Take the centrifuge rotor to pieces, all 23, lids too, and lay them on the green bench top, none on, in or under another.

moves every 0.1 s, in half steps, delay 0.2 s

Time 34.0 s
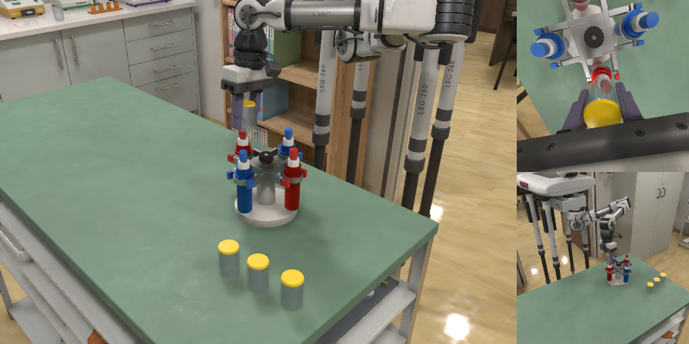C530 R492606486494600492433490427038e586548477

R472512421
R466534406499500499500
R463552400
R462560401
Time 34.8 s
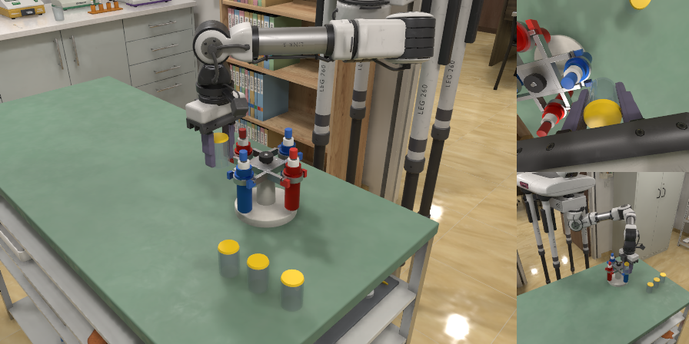C530 R480614455501600501432502426038e569557472

R471588429
R475594439
R483598453
R491594467
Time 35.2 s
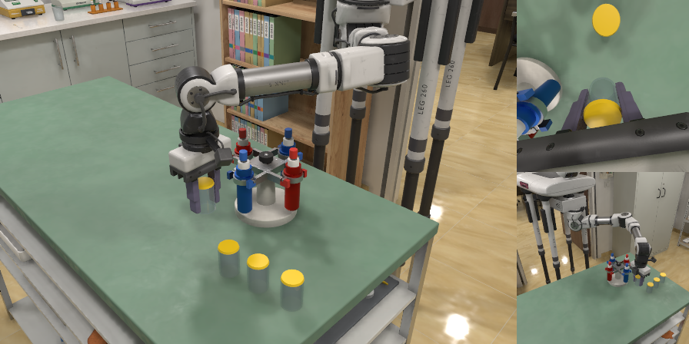C530 R474630439501600501432501426038e558568470

R495570483
R497538494499500501516
R500514500
hold
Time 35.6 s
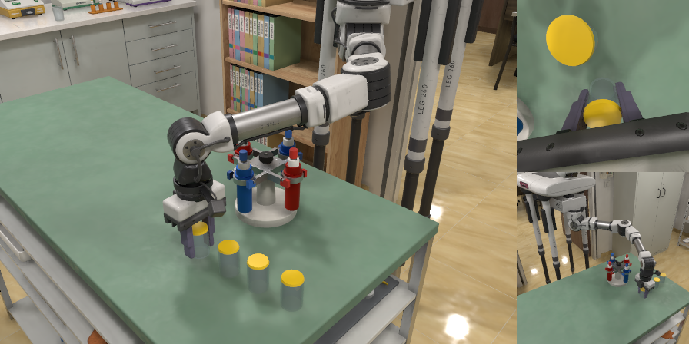C530 R472648431501600500432501426038e552578470

hold
hold
hold
hold
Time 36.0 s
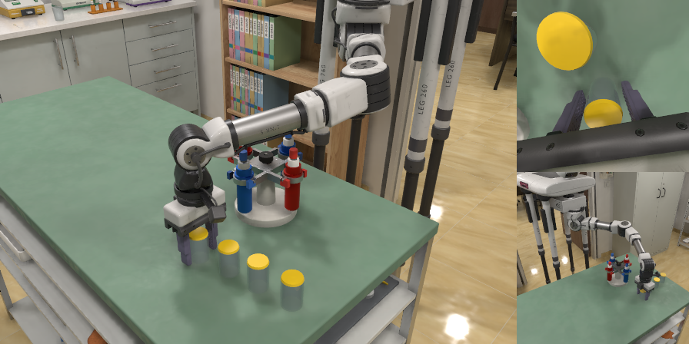C530 R472650431501600500432500426054e552579470

hold
R499480501
R499454501
R499422501500498500500
R501402501
R505396509500498500500
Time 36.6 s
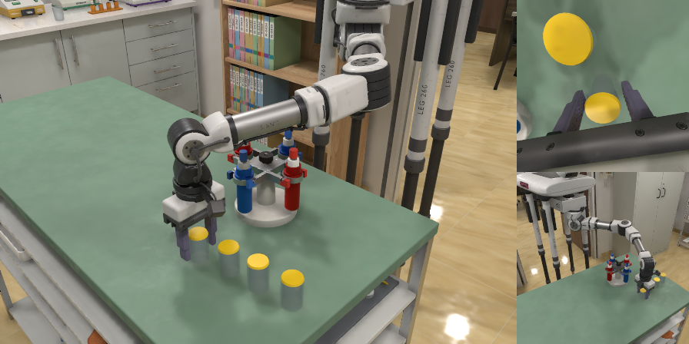C530 R471646432500600500432500426054e552577470

R515400519500498500477
R526406533500496500500
R538412543
R547422555500496500500
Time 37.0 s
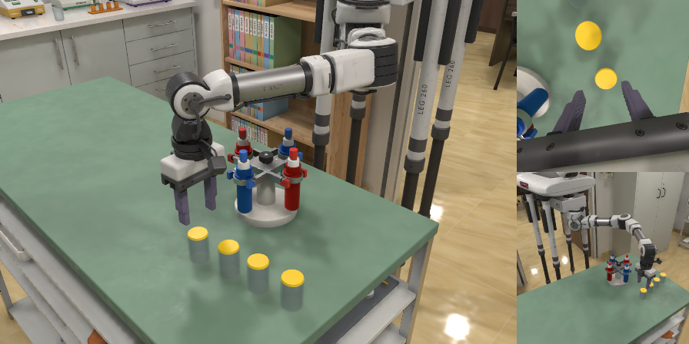C530 R473625433500600500434500425054e555566471

R552432566
R559448579503496500500
R562462582
R552486566501496499500
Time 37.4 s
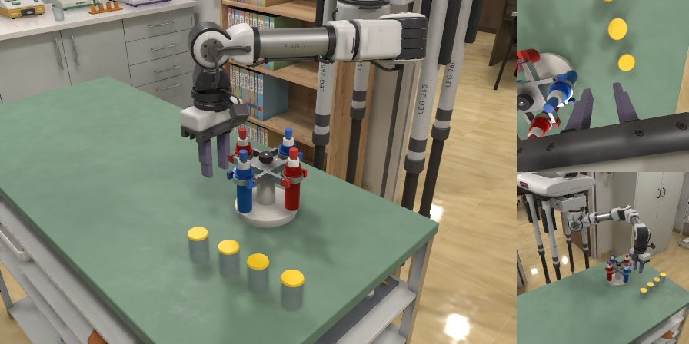C530 R482608445500600499436499423031e568555473

R536506546
R516512523
hold
R501502501
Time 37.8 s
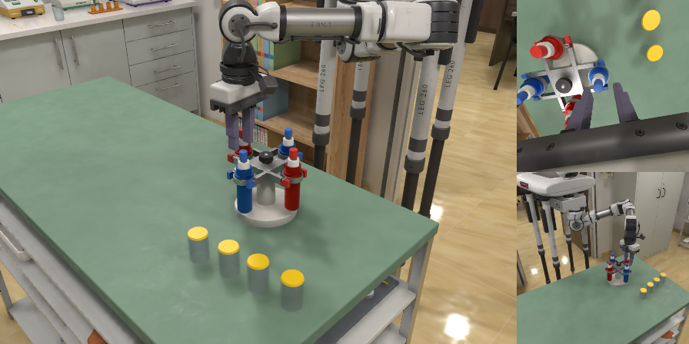C530 R493604458500600499438499422031e581551475

hold
R500504500
R499522499
R497540500500500500482
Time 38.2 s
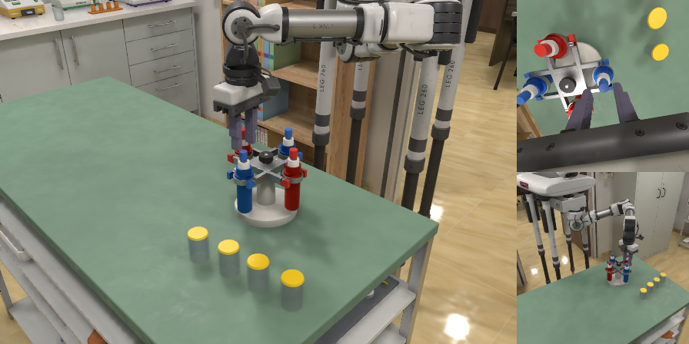C530 R493605459500600500437500422031e582551475

R497536500
R497516500
hold
R500502500
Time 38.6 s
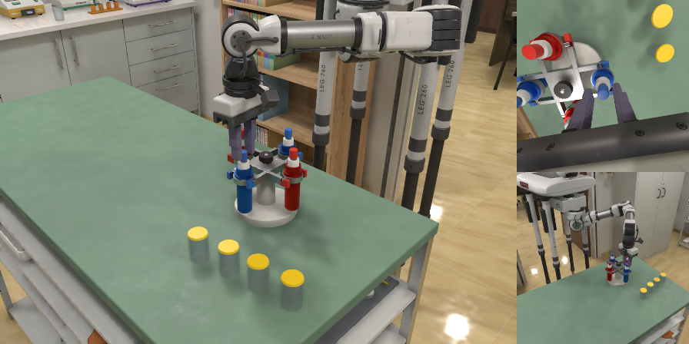C530 R493611459500600500437500422021e582554475

hold
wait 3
R500478500
R501450499
R503418497
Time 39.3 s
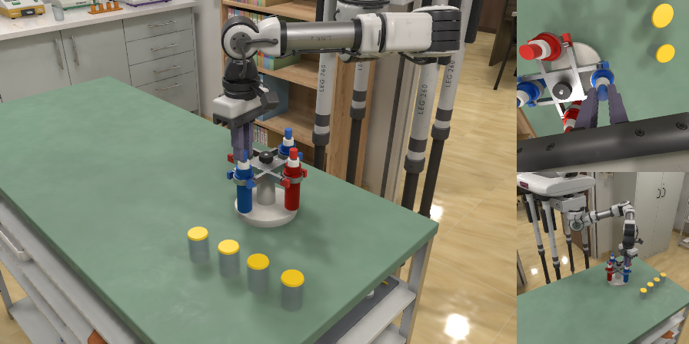C530 R493611459500600500438500422016e582554474

R503398497
R501400499501500501500
R506420494504500504500
R526460478508498509500
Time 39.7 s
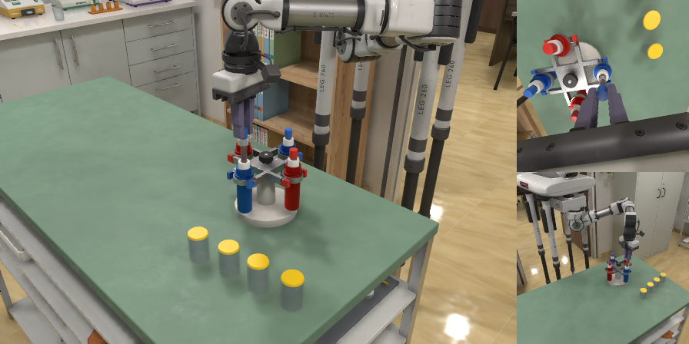C530 R493596459500600500438500422016e581547477

R548500457511498512500
R561534442514498517500
R564556439515498519500
R564566442515496519500
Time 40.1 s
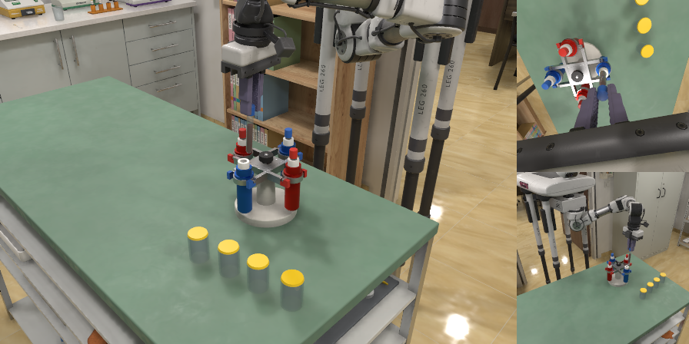C530 R498586454494600505438500421016e586547478

R561568448515496519500
R556576452515498522500
R551584455515498522500
R544590459514496520500
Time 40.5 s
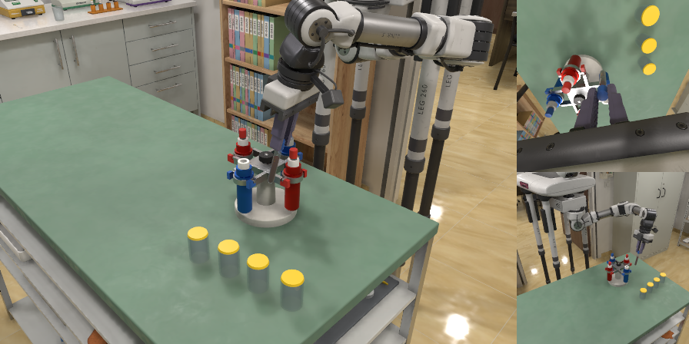C530 R512599442481597515440501420016e600561478

R536592463514496520500
R528596474515498519500
R519596485514498517500
R514584489508498512500
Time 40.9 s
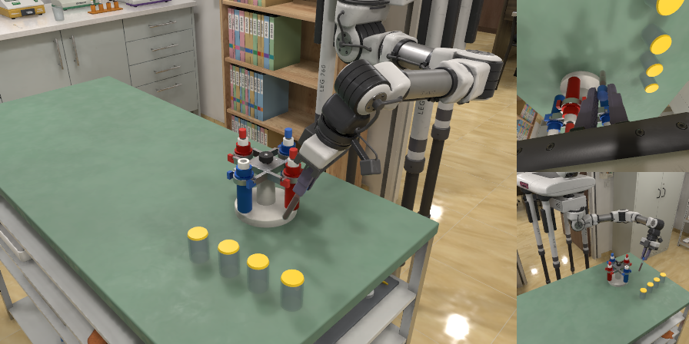C530 R521617434465590525441500419016e607578479

R516568488
R522558482
R523560481
R526558481
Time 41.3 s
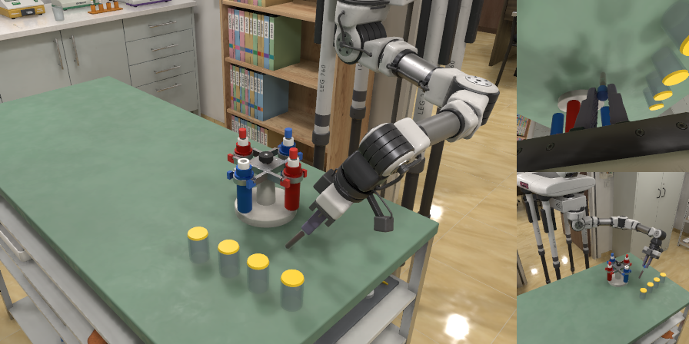C530 R525634430457585530442500418016e609591481

R527554485
R522540488
R514526492499500499515
R507514496499500499512
